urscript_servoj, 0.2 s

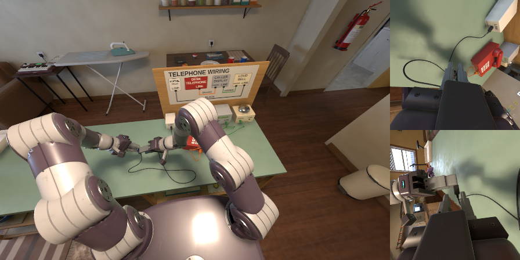R joints -32 46 1 113 -58 -50 87, 419 207 170, 16 87 -47, 28 -49 -82, 27. L joints 28 17 36 93 52 46 -40, 453 259 152, 28 -49 -82, 42 -71 57, 12. Torso joints 704. Base. Camera 19 -9 775, 64 -9 -76, -14 -99 0
servoj([-0.5586, 0.8081, 0.0202, 1.9676, -1.0155, -0.8744, 1.5235]) # right
rq_move(182) # right
servoj([0.4972, 0.3036, 0.6300, 1.6303, 0.9160, 0.7944, -0.7007]) # left
rq_move(223) # left
set_torso([0.704])
set_base([0.000, 0.000, 0.0000])

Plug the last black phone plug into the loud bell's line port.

servoj([0.4965, 0.3035, 0.6312, 1.6295, 0.9231, 0.8017, -0.7047]) # left
rq_move(255) # left
set_base([0.000, 0.000, -0.0003])
